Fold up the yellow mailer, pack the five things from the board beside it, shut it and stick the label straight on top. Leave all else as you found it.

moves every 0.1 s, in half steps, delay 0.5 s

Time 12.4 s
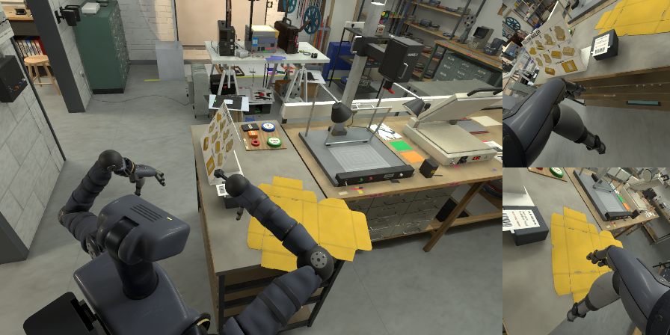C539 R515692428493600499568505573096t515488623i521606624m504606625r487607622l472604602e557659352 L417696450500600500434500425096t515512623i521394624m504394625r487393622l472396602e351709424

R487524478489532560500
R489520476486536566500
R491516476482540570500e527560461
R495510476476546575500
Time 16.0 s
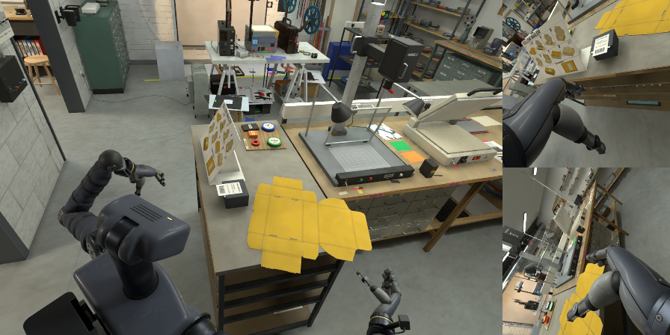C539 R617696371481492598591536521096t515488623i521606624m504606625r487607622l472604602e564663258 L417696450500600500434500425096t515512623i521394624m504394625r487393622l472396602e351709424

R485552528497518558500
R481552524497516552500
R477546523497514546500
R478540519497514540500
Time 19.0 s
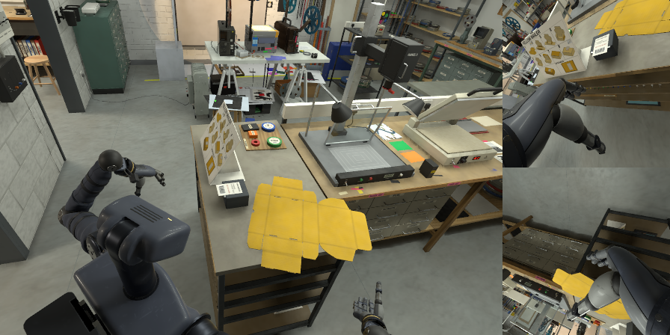C539 R624720362535497594507600500096t515488623i521606624m504606625r487607622l472604602e563673254 L417695450500600500434500425096t515512623i521394624m504394625r487393622l472396602e351709424

R490544516500502504500e477616525
R487542532500500504500e481606540
R483538544500500504500e481602552
R479532554500498504500e481596564
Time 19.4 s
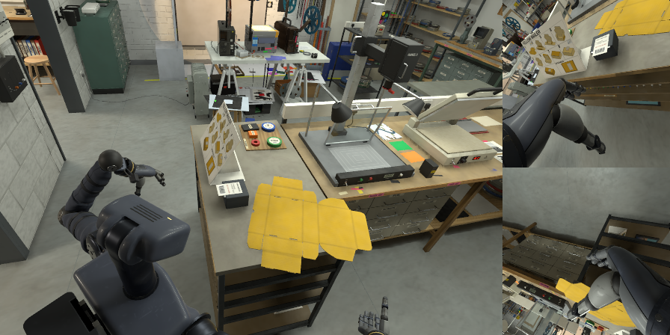C539 R627727354538498592507600500096t515488623i521606624m504606625r487607622l472604602e557695248 L417696450500600500434500425096t515512623i521394624m504394625r487393622l472396602e351709424

R475526563500496504500e484584570
R476518567500496504500e486572574
R474510569500496504500e486560576
R474504567500496502500e488548572
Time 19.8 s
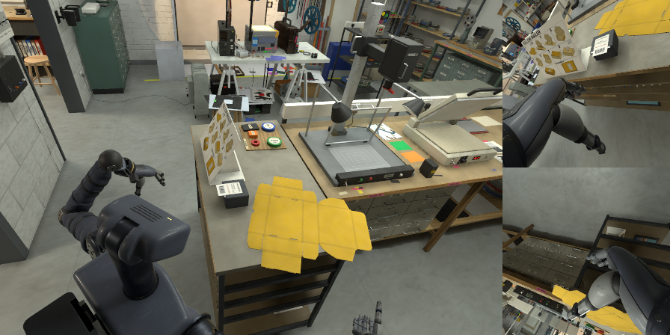C539 R624737360539498592504600500096t515488623i521606624m504606625r487607622l472604602e553719256 L417696450500600500434500425096t515512623i521394624m504394625r487393622l472396602e351709424

R475500561500496502500e490538566
R477498555500496502500e491530560
R479496546500496502500e493522550
R483494534
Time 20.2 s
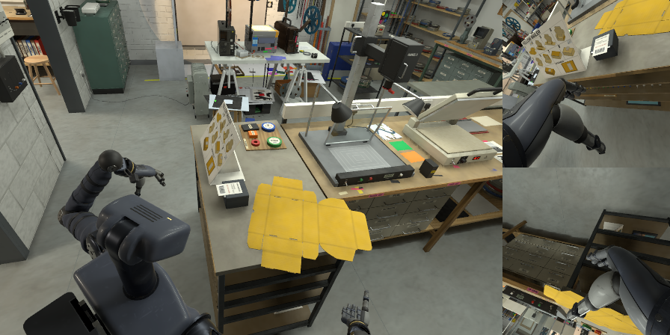C539 R618742375536500593501600500096t515488623i521606624m504606625r487607622l472604602e549735272 L417696450500600500434500425096t515512623i521394624m504394625r487393622l472396602e351709424

R489494522500498500500e497508526
R494496512
hold
hold
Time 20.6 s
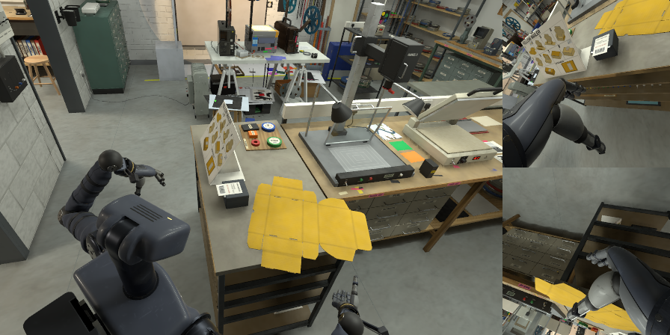C539 R613741387533500594500600500096t515488623i521606624m504606625r487607622l472604602e547742285 L417696450500600500434500425096t515512623i521394624m504394625r487393622l472396602e351709424

hold
L502500500
R500500500 L504498502500500498500
L510496506500502494500
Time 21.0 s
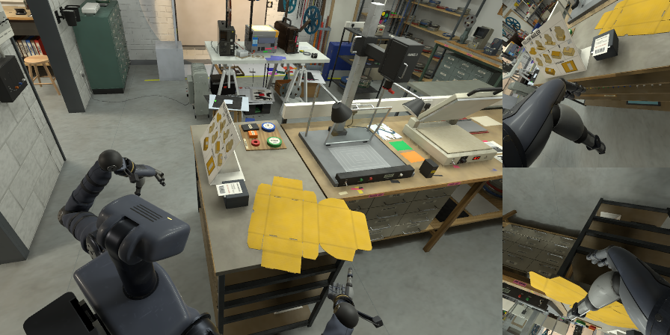C539 R612741390533500595500600500096t515488623i521606624m504606625r487607622l472604602e547743289 L417696450500600500434500425096t515512623i521394624m504394625r487393622l472396602e351709424

L518494510498504490500e510508508
L526494513498504486500
L534492517498504482500e518514514
L540488519498506480500e524516517
L547482523497508476500e527514521
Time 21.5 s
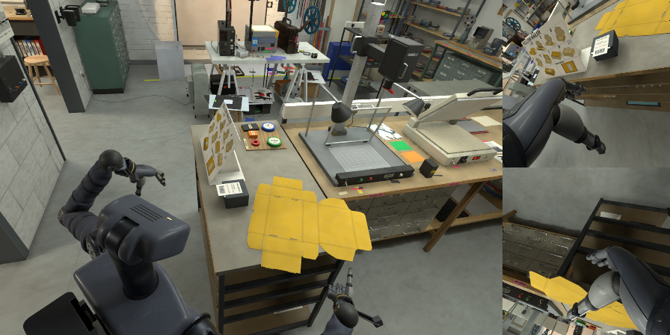C539 R612741390533500595500600500096t515488623i521606624m504606625r487607622l472604602e547743289 L418695450502600500434501425096t515512623i521394624m504394625r487393622l472396602e351709424

L553480525497508474500e529512521
L561476525497508472500e533512525
L567470526499508470500e539510527
L573464526499510470500e543508531
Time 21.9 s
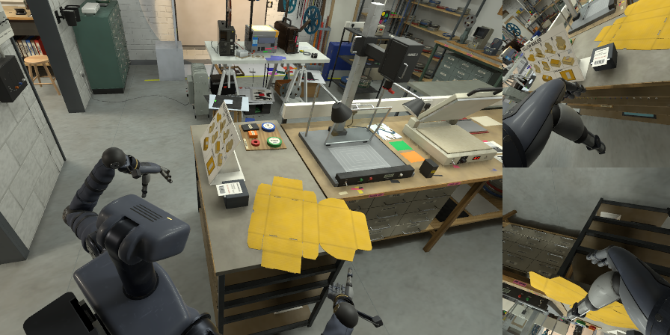C539 R612741390533500595500600500096t515488623i521606624m504606625r487607622l472604602e547743289 L426693454514599497431508428096t515512623i521394624m504394625r487393622l472396602e355711427

L577460526497510470500e547504533
L581456526497512468500e549500533
L585456524499512470500e551498535
L589460522499510474500
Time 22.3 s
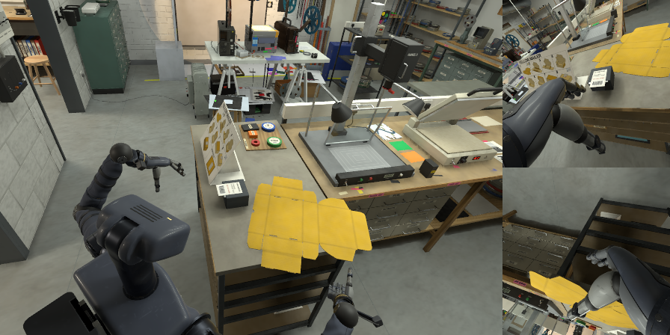C539 R612741390533500595500600500096t515488623i521606624m504606625r487607622l472604602e547743289 L439688459533594494430521432096t515512623i521394624m504394625r487393622l472396602e362713433

L592470520498510480500e563496535
L596488516496510488500
L602508508496512498500
L606526500498512508500
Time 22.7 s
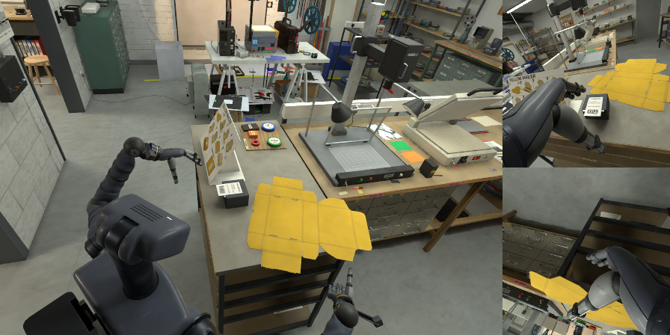C539 R612741390533500595500600500096t515488623i521606624m504606625r487607622l472604602e547743289 L457678465552585489430535438096t515512623i521394624m504394625r487393622l472396602e372712440

L610542491500512516500
L610554479503514524500
L605558470507514530500
L597558464511514532500
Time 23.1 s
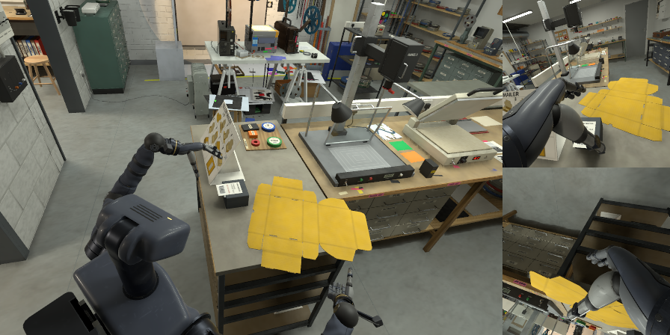C539 R612741390533500595500600500096t515488623i521606624m504606625r487607622l472604602e547743289 L478675468557580482427538443096t515512623i521394624m504394625r487393622l472396602e387710448

L587552460515514530500
L577544458517512530500
L565538460519510528500
L553530465519508526500
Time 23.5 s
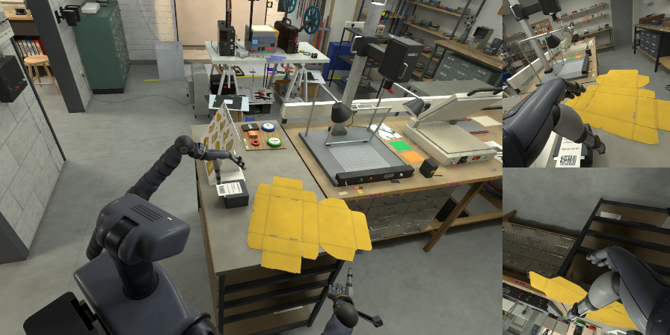C539 R612741390533500595500600500096t515488623i521606624m504606625r487607622l472604602e547743289 L501686464540589478416526452096t515512623i521394624m504394625r487393622l472396602e407708453

L543524471517508522500e550474497
L533518475516506518500
L526514481514504514500
L518510486510504510500
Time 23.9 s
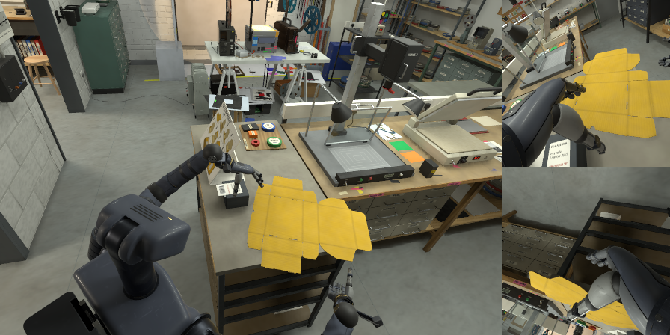C539 R612741390533500595500600500096t515488623i521606624m504606625r487607622l472604602e547743289 L517696456517597486408511462096t515512623i521394624m504394625r487393622l472396602e425703453

L510506492506502506500
hold
L500500500
hold
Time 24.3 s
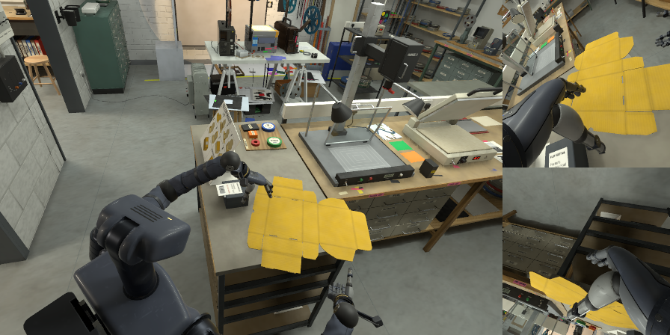C539 R612741390533500595500600500096t515488623i521606624m504606625r487607622l472604602e547743289 L525701451503600497406502467096t515512623i521394624m504394625r487393622l472396602e435698452

hold
R502504508t500503501i500496501m500496500r500496500l500497502
R506506518t500510503i500495502m500497501r500494500l500496502
R509510528t500503501i500496501m500497500r500497500l500498501
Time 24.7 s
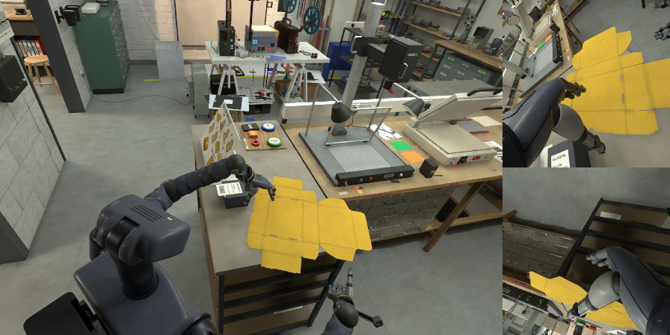C539 R612741390533500595500600500096t515488623i521606624m504606625r487607622l472604602e547743289 L526702450500600500405500468096t515512623i521394624m504394625r487393622l472396602e437698452

R511514536t500507500i500490500m500491500r500492500l500495503 L500500500
R513516540t500509500i500489500m500489500r500488500l500495503
R513516542t500510500i500490500m500489500r500488500l500494503
R513514542t500509500i500490500m500488500r500488500l501491503
R513510544t500509500i500490500m500488500r500488500l501489502
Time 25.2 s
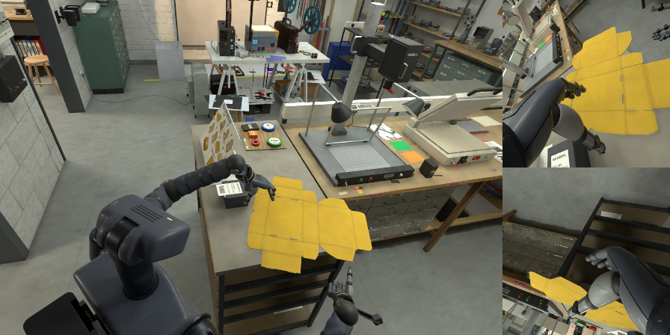C539 R613742393532500595500600500093t515494625i521601626m504603626r488602622l472601604e548743292 L526702450500600500405500468096t515512623i521394624m504394625r487393622l472396602e437698452

R515504544t500509500i500490500m500488500r500489500l500489501
R515500544t500509500i500490500m500489500r500495500l500488500
R513500542t500508500i500494500m500494500r500495500l500494500
R513500538t500503499i500496499m500498499r500495500l500494500
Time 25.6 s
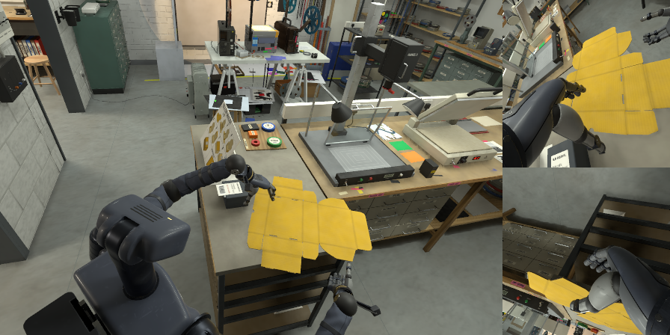C539 R616746404532500595500600500065t515506625i521585626m504587626r488585622l473590609e549743301 L526702450500600500405500468096t515512623i521394624m504394625r487393622l472396602e437698452

R513500530t501518496i500488497m500493498
R509500522t500504500i500498500m500498500
R504500510t501513497i500493499m500496499
Rt499495501i500505501m500502501
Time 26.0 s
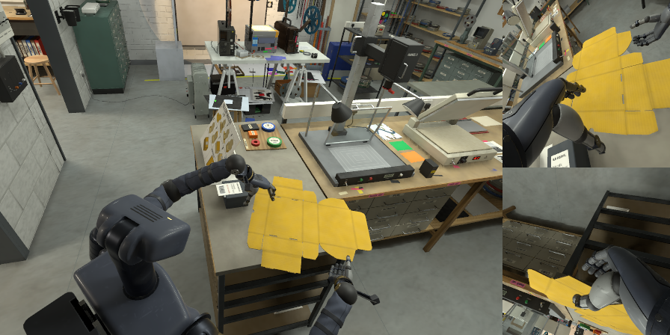C539 R619746412532500595500600500044t515516625i521575626m504575626r488577622l473578609e550741311 L526702450500600500405500468096t515512623i521394624m504394625r487393622l472396602e437698452

R500498500
Rt499499502i500498501m500497501r500495500l500495500
Rt500503501i500496500m500495500
R500500500t500504500i500495500m500495500r500495500l500495500
